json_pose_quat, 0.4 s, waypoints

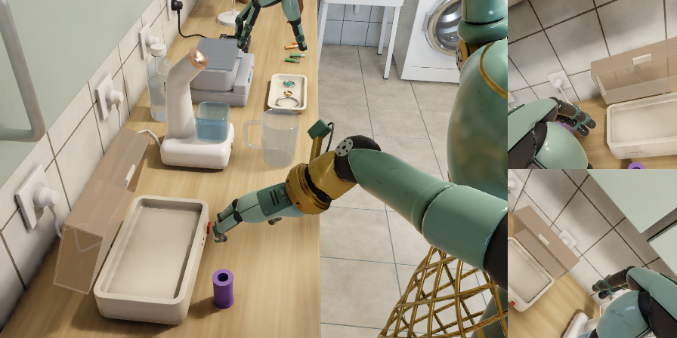R 445 -90 1241, 0 0 -100, 100 0 0, 81, tips 13 -10 103, 18 89 104, 3 90 105. L 454 160 1075, 22 -35 -91, -89 -45 -4, 64, tips 13 -1 105, 18 -78 105, 4 -78 105. Camera 407 634 1550, 7 -78 -62, -99 -10 2
{"right": {"position": [0.445, -0.090, 1.241], "rotation": [0.000, -0.707, -0.707, 0.001], "gripper": 0.081, "thumb": [0.013, -0.010, 0.103], "index": [0.018, 0.089, 0.104], "middle": [0.003, 0.090, 0.105]}, "left": {"position": [0.454, 0.160, 1.075], "rotation": [0.096, 0.830, -0.516, 0.189], "gripper": 0.064, "thumb": [0.013, -0.001, 0.105], "index": [0.018, -0.078, 0.105], "middle": [0.004, -0.078, 0.105]}}

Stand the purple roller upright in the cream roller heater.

{"right": {"position": [0.445, -0.090, 1.240]}, "left": {"position": [0.494, 0.139, 0.937], "rotation": [0.131, 0.858, -0.418, 0.270], "thumb": [0.013, -0.001, 0.104]}}
